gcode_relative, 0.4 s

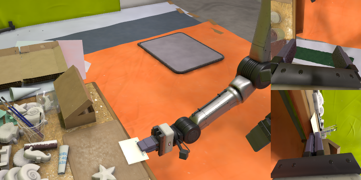R 535 -277 2, 98 -21 -2, 2 0 100, 2. L 438 40 248, 8 -35 -93, -95 25 -18, 94. Camera 920 179 670, -50 -64 -59, -79 61 0

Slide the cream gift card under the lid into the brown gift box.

T1 G91 G1 X-4.2 Y-15.1 Z19.1 A0.4 B1.5 C0.0 S0.0
